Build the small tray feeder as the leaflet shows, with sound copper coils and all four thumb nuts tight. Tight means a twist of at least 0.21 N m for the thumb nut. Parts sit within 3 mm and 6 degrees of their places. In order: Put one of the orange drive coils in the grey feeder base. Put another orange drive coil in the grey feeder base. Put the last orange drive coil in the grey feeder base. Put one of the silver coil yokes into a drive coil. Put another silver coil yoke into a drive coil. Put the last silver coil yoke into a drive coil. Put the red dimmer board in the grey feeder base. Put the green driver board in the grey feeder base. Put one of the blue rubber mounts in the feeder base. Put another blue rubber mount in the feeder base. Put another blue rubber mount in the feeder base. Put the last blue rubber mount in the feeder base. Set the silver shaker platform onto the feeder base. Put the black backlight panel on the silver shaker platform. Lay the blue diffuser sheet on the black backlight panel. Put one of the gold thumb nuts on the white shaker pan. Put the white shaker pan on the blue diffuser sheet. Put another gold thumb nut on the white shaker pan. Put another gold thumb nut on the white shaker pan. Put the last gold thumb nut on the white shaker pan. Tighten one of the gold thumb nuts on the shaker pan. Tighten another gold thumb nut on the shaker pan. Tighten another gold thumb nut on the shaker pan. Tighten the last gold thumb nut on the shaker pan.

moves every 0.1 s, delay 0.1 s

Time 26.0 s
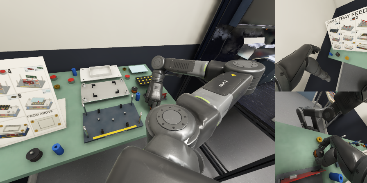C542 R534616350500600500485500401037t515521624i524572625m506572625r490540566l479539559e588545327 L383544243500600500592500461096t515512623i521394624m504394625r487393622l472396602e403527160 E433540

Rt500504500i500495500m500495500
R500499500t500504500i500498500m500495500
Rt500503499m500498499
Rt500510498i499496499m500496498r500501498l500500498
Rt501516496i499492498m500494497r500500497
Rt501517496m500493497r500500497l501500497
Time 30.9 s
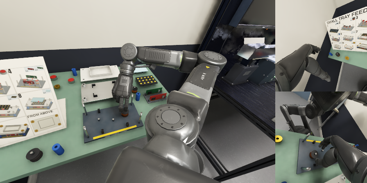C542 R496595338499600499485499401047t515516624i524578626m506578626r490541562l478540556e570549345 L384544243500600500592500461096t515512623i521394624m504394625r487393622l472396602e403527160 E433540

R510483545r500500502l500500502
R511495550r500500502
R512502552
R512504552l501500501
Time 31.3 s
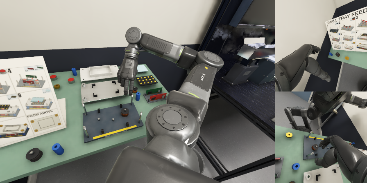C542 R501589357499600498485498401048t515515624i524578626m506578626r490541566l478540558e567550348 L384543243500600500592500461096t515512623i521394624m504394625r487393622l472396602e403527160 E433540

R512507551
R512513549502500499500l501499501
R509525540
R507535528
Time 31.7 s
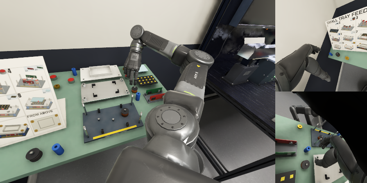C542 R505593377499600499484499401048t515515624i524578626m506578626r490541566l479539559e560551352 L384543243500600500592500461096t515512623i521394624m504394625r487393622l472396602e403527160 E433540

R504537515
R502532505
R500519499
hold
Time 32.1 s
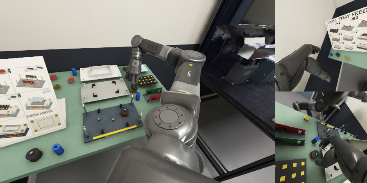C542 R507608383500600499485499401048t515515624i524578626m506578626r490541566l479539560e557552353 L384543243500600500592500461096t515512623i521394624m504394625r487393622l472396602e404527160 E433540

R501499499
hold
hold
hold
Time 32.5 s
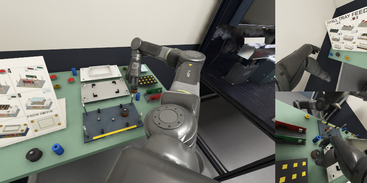C542 R507608383500600500485500401048t515515624i524578626m506578626r490541566l479539560e557552353 L384543243500600500592500461096t515512623i521394624m504394625r487393622l472396602e404527160 E433540

R500511499t500503500i500497500m500496500
R500522498t500505500i500495500m500494500
R500520499i500495500
R500510499t500505500i500494500m500494500
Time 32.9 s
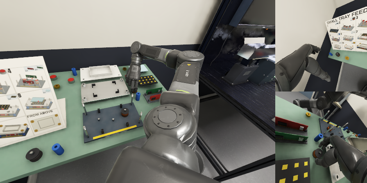C542 R507615383500600500485500401040t515519625i524574626m506573626r490541566l479539560e557553353 L384543243500600500592500461096t515512623i521394624m504394625r487393622l472396602e404527160 E433540

R500503499t500504500i500494500m500494500
Rt500504500i500494500m500494500
Rt499504500i500494500m500499500
R500499499t499500500i500497500
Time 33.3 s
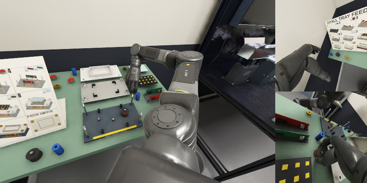C542 R507616383500600500485500401031t515522625i524568626m506568626r490541566l479539560e556553353 L384543243500600500592500461096t515512623i521394624m504394625r487393622l472396602e404527160 E433540

Rt500507499i499497499m500496499r500500499l500500499
Rt501513497i499494498m500492497r500500497l500500498
Rt501510498i499496499m500494498l501500497
Rt501511497i499495498r500500497
Rt501512497i499494498m500495498r500500497l501501497
R500493499m500494498
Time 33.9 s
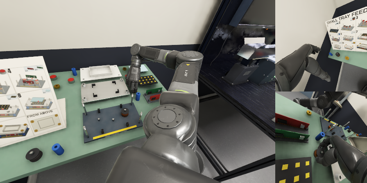C542 R507616383500600500485500401029t515523624i524567625m506567625r490540563l479539557e556553353 L384543243500600500592500461096t515512623i521394624m504394625r487393622l472396602e404527160 E433540

R500483498500499500500t501513497r500500497l500500498
R502471494501498500500r500500497l500500498
R505462486500497500500l500500498
R508458477500496500500t502515497i499493499m499493498r500501497l500501498e519496490
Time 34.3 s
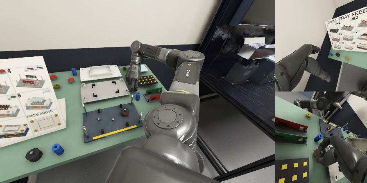C542 R507609381500600500487500401029t515524624i524567625m506567625r490540560l479540554e560551352 L384543243500600500592500461096t515512623i521394624m504394625r487393622l472396602e404527160 E433540

R511459468500496500500t502517496i499492498m499492497l500501498
R513462462500496500500r500501498
R514465458499496500500t501516496i499491498r500501498l500501499
R510469455499496500500l500501499e523486482
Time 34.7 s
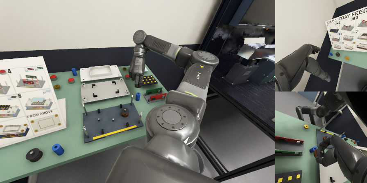C542 R512593369500600501492501400028t516524624i524567625m506567625r490541557l478541552e570549345 L383544243500600500592500461096t515512623i521394624m504394625r487393622l472396602e403527160 E433540

R504474452499496500500e518480483
R493483450499496499500r500502499e510483489
R481496451499495499500
R472509457499496500500
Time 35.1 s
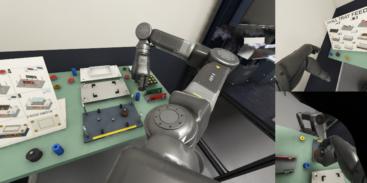C542 R512584349501600501499501400028t516524624i524567626m506567625r490543556l478542551e575543341 L383544243500600500592500461096t515512623i521394624m504394625r487393622l472396602e403527160 E433540

R465520464499496501500
R461526470499496501500
R460528472499496500500
R461529474499496500500
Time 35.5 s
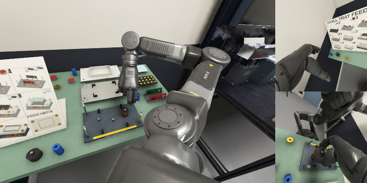C542 R500591337500600501504501400028t516524624i524567626m506567625r490543555l478542551e569545346 L383544243500600500592500461096t515512623i521394624m504394625r487393622l472396602e403527160 E433540

R464528476499496501500
R471526480499497501500
R481523486500498501500
R490516492500498501500
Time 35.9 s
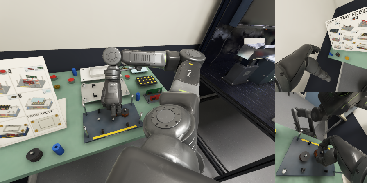C542 R485605326501600500510500401028t515524624i524567626m506567625r490543555l478542551e553553355 L384544243500600500592500461096t515512623i521394624m504394625r487393622l472396602e404527160 E433540

hold
hold
hold
R500499499
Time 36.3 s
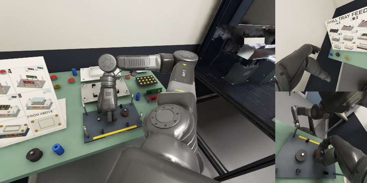C542 R483608325500600500511500401028t515524624i524567626m506567625r490543555l478542551e552554355 L384544243500600500592500461096t515512623i521394624m504394625r487393622l472396602e404527160 E433540

hold
hold
R501499499
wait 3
R501500499498501501500
R501502499497501503500
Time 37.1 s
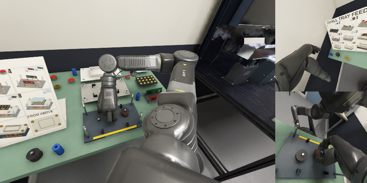C542 R483608325500600499511499401028t515524624i524567626m506567625r490543555l478542551e552554355 L384544243500600500592500461096t515512623i521394624m504394625r487393622l472396602e404527160 E433540

R501506500
R501509499
R500510499
R500509499
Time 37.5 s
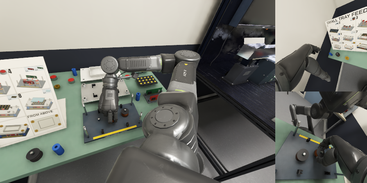C542 R483611325497600497511497401028t515524624i524567626m505567625r490543555l478542551e553553355 L384544243500600500592500461096t515512623i521394624m504394625r487393622l472396602e403527160 E433540

R500505499
hold
hold
Rt500508499i499495499m500496499
R500499499t500499500i500499500m500499500
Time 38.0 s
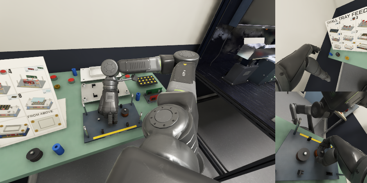C542 R483613325497600497510497401029t515523624i524568626m505567625r490543555l478542551e553553355 L384544243500600500592500461096t515512623i521394624m504394625r487393622l472396602e403527161 E433540

Ri500501500m500501500
Rt500499500i500502500m500502500
Rt500499500i500502500m500502500
R501496499t500498500i500503500m500503500
R501484499t500493500i500508500m500508500r500498504l500499503
R499469498500502500500t500498500i500503500m500503500r500499503
R494457496500506500500t500494500i499506500m501506500r500498507l501498506
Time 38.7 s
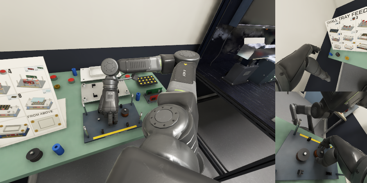C542 R483611325497600497511497401037t515520624i524572626m505572625r490543556l478541551e554553355 L384544243500600500592500461096t515512623i521394624m504394625r487393622l472396602e404527160 E433540

R487454492500509500500t500497500r500499504l500500504
R472463485500510500500l500500503
R458476478500510499500r500500502l500500502
R450488475500510499500
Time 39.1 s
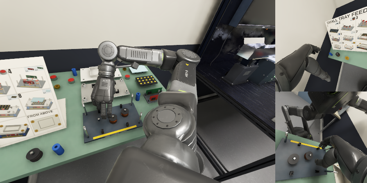C542 R475593321497600497498497400048t515515624i523578626m506578626r490541562l478540557e545556358 L383544243500600500592500461096t515512623i521394624m504394625r487393622l472396602e403527161 E433540

R449494474500511500500r500500502e448514510
R449497473500511500500r500500502l501500501
R450497473501511500500
R449497472501511501500
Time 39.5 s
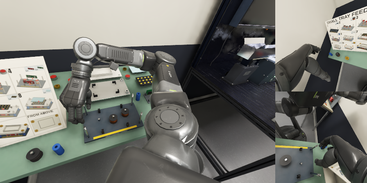C542 R454591311498600498483498402048t515515624i523578626m506578626r490541565l479540558e523562361 L384544243500600500592500461096t515512623i521394624m504394625r487393622l472396602e404527160 E433540

R449497473500511501500r500499501l500499501
R449498473500510501500
R449498473500510500500e449500489
R449498473501511500500
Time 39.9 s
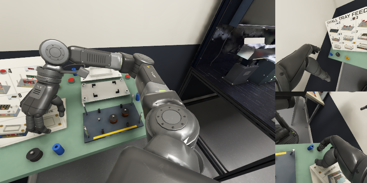C542 R433590300498600499468498405048t515515624i523578626m506578626r490540566l479539560e501564358 L384544243500600500592500461096t515512623i521394624m504394625r487393622l472396602e404527160 E433540

R449498474501511501500
R449498474500511501500
R449498475500511501500
R449498474501511501500
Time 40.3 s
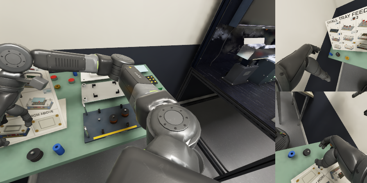C542 R414590291499600499456499410048t515515624i523578626m506578626r490540566l479539560e486563352 L384544243500600500592500461096t515512623i521394624m504394625r487393622l472396602e404527161 E433540

R449498474501511500500e457491472
R449498474501511500500e460490470
R449498475500511501500e462491467
R449498475500511501500e463491463
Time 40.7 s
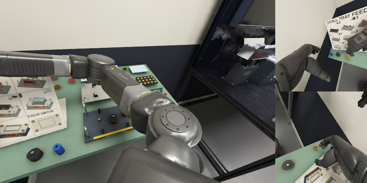C542 R393589280500600500442500418048t515515624i523578626m506578626r490540566l479539560e469560341 L384544243500600500592500461096t515512623i521394624m504394625r487393622l472396602e404527161 E433540

R449499475501511501500
R450505476501510501500
R453513477501510501500
R465529484501511501500
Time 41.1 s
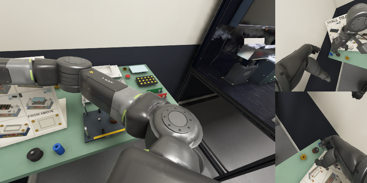C542 R372589269500600499431500428048t515515624i523578626m506578626r490540566l479539560e454557324 L384544243500600500592500461096t515512623i521394624m504394625r487393622l472396602e404527161 E433540

R478542490500511501500
R490544498500509501500
R498536502500506501500e501515499
R501521502e502508501
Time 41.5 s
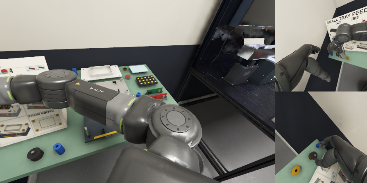C542 R362603264501600500421500438048t515515624i523578626m506578626r490540566l479539560e449562314 L384544243500600500592500461096t515512623i521394624m504394625r487393622l472396602e405527161 E433540

hold
hold
hold
hold
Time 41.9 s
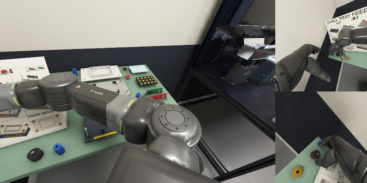C542 R361609264500600500420500440048t515515624i523578626m506578626r490540566l479539560e449565314 L384544243500600500592500461096t515512623i521394624m504394625r487393622l472396602e404527161 E433540

hold
hold
R503498502
hold
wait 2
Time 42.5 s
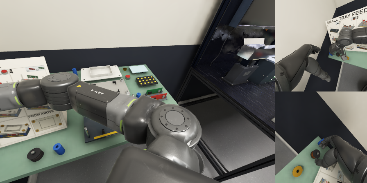C542 R362609264500600500420500440048t515515624i523578626m506578626r490540566l479539560e450565315 L384544243500600500592500461096t515512623i521394624m504394625r487393622l472396602e404527161 E433540

R501511501t500505500i500494500m500495500
R502521501
R503521501501501500500t500505500i500494500m500495500
R502510501t500504500i500494500m500494500
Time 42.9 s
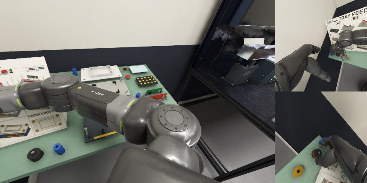C542 R362614264500600500420500440041t515518624i523574626m506574626r490540566l479539560e450567314 L384544243500600500592500461096t515512623i521394624m504394625r487393622l472396602e404527161 E433540

R501504500500500500500t500504500i500499500m500495500
Rt500504500m500494500
Rt500504500m500494500
Rt500501500m500499500
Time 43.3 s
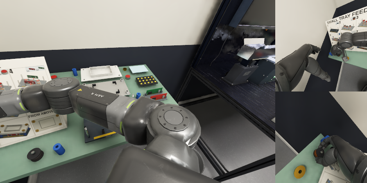C542 R362617265500600500419500441032t515523625i523571626m506568626r490540566l479539560e450569314 L384544243500600500592500461096t515512623i521394624m504394625r487393622l472396602e404527161 E433540

Rt500506499i500494499m500497498r500500499
Rt501513497i500491498m500494497r500500497l501500498
Rt501518495i499490497m499491496
Rt501514497i499494499m499493498r500500497l501500497
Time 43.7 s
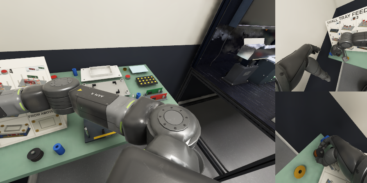C542 R362617265500600500419500441029t516524624i524568625m507567625r490540564l479539559e450569314 L384544243500600500592500461096t515512623i521394624m504394625r487393622l472396602e404527161 E433540

Rt500511497i499495499m500494498r500500497l501500497
Rt500510498
R501496501r500500497l500500498
R502488501r500500497l500500498
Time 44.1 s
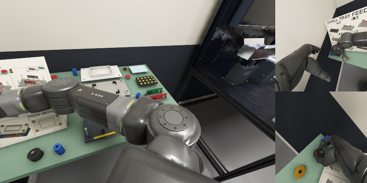C542 R362617264500600500419500441029t515524624i524568625m506567625r491540561l480539555e450569314 L384544243500600500592500461096t515512623i521394624m504394625r487393622l472396602e404527161 E433540

R503477501500499500500
R512468506500498500500r499501498l500501498
R523465513500498500500t501512497r499501498
R536473520500497500500t501514497i499494499m499493498e522489539
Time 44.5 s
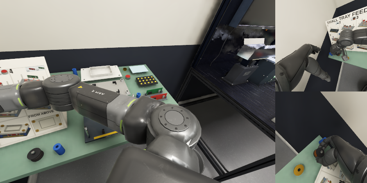C542 R364609265500600500420501440029t515524624i524568625m507567625r491540558l479539553e451565317 L384544243500600500592500461096t515512623i521394624m504394625r487393622l472396602e405527161 E433540

R545485525500497500500t501515496i499493498m499492497r500501499l500501499e530495544
R550494528500497500500t501516496i499492498l500501499e535501544
R550496529499497500500r500501499e538502541
R551498528499496499500r500501499l500501499
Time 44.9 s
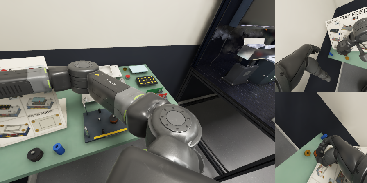C542 R382601276499600501423500436028t515525624i524568625m506567625r490541557l478541552e467563338 L384544243500600500592500461096t515512623i521394624m504394625r487393622l472396602e404527160 E433540

R550498528500496499500
R550498527500497499500m500495499r500502499
R550498527500497499500
R550497528500497499500
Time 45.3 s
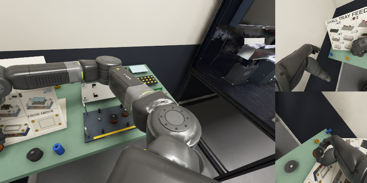C542 R403601288499600500426500433026t515525624i524569625m506564624r490543556l478542551e485564351 L384544243500600500592500461096t515512623i521394624m504394625r487393622l472396602e404527160 E433540

R550497528500496499500
R551498528500496499500e553495518
R550498527500497499500
R550497527500497499500
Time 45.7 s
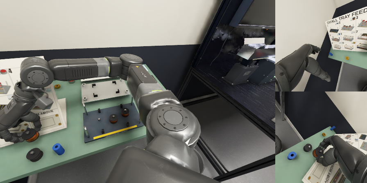C542 R420600298499600500429500430026t515525624i524569625m506564625r490543556l478542551e501563358 L384544243500600500592500461096t515512623i521394624m504394625r487393622l472396602e404527160 E433540

R550498527500496499500
R550498528500496499500t502515496i498490497
R550498528500497499500
R550498527500497499500
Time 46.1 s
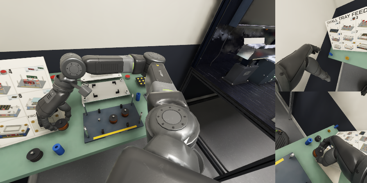C542 R440600310500600500432500426026t515525624i524569625m506564625r490543556l478542551e525561361 L384544243500600500592500461096t515512623i521394624m504394625r487393622l472396602e404527160 E433540

R549499526500497499500
R546504525500497499500
R541511523500497499500
R526517514500497500500
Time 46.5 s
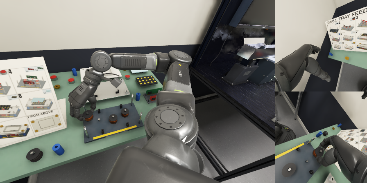C542 R462601322500600501436500423026t515526624i523569625m505564625r490543556l478542551e553553355 L383544243500600500592500461096t515512623i521394624m504394625r487393622l472396602e403527160 E433540

R512520506
R503514501
R500505499500500499500
R500499499
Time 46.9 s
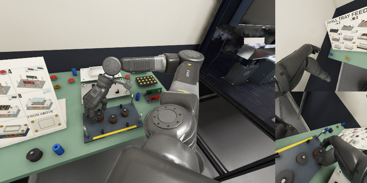C542 R467608325500600500437500422026t515526624i523569625m505564625r490543556l478542551e556552354 L383544243500600500592500461096t515512623i521394624m504394625r487393622l472396602e403527160 E433540

hold
hold
Rm501497499
hold
R499498497
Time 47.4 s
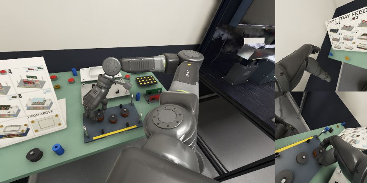C542 R467608325500600500437501422026t515526624i523569625m506564625r490543556l478542551e556552354 L383544243500600500592500461096t515512623i521394624m504394625r487393622l472396602e403527160 E433540

R498498496
hold
R500499499
hold
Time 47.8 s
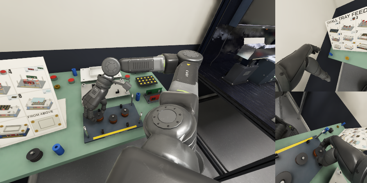C542 R467608325500600500437501422027t515526624i523569625m506565625r490543556l478542551e555553354 L383544243500600500592500461096t515512623i521394624m504394625r487393622l472396602e404527160 E433540

hold
R500499499501500503500
R499500500502500505500
R499504500502500504500
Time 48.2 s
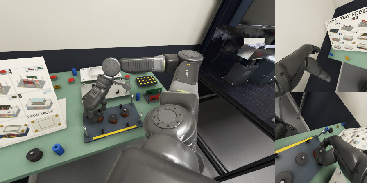C542 R467608325498600501437500422027t515526624i523569625m506565625r490543556l478542551e557552353 L383544243500600500592500461096t515512623i521394624m504394625r487393622l472396602e404527160 E433540

R500507499
R500510499
R500509499
R501506499
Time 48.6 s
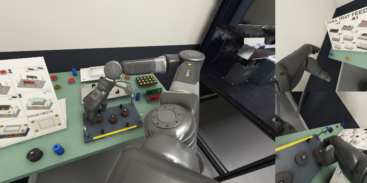C542 R466612325495600502437499422027t515526624i523570625m506565625r490543556l478542551e557552354 L383544243500600500592500461096t515512623i521394624m504394625r487393622l472396602e403527161 E433540

R501501499
hold
hold
Rt501507498i499494499m500498499
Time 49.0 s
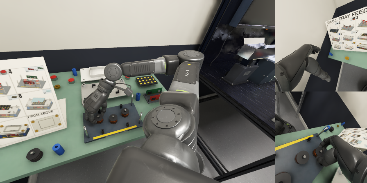C542 R466613325495600502437499422027t515526624i523570625m506565625r490543556l478542551e557552354 L383544243500600500592500461096t515512623i521394624m504394625r487393622l472396602e404527160 E433540

R501498499t500501500i500499500m500499500
Rt500499500i500501500m500501500
Rt500498500i500502500m500502500
Rt500498500i500502500m500503500
R501496499t500498500i500502500m500503500
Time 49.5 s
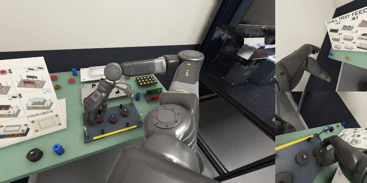C542 R466613325495600502437499422031t515524624i524572625m506567625r490543556l478542551e557552353 L383544243500600500592500461096t515512623i521394624m504394625r487393622l472396602e404527160 E433540

R500484499500501500500t500493500i500506500m500510500r500498504l500499503
R499470499500503500500t500498500i500502500m500507500l500499504
R498457501500507500500t500494500i500505500m500509500r500499503l500499503e505501498
R495451505500511500500i500502500m500504500r500499505l501498503
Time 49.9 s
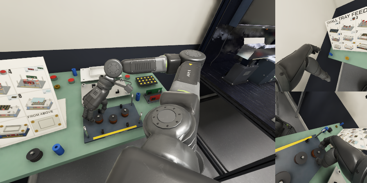C542 R466607325496600502436499423042t514519624i524576625m506575625r490542559l478541553e558551353 L383544243500600500592500461096t515512623i521394624m504394625r487393622l472396602e403527160 E433540

R486456515500513499500m500502500l501498503
R476467526499513499500r500499505l501499503
R467480535499514499500m500499500r500500502
R464490540500514499500r500500502l500500502
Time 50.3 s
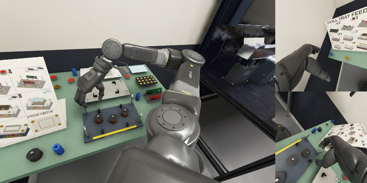C542 R459589334497600502422499437048t514516624i524578625m506579625r490540564l479539557e552553356 L383544243500600500592500461096t515512623i521394624m504394625r487393622l472396602e403527161 E433540

R463496541500514500500
R464498540500513500500
R464498540501513500500
R463498541501514500500r500500501
